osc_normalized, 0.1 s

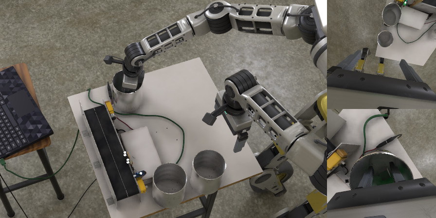R 551 -461 61, 16 -7 -99, -42 -91 0, 45. L 401 -46 355, 0 0 -100, 0 -100 0, 110. Camera 853 496 1501, -23 -49 -84, -93 38 4

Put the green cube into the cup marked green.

[-0.011, 0.004, 0.054, 0.000, 0.000, 0.000, 0.18, 0.000, 0.000, 0.000, 0.000, 0.000, 0.000, -1.00]
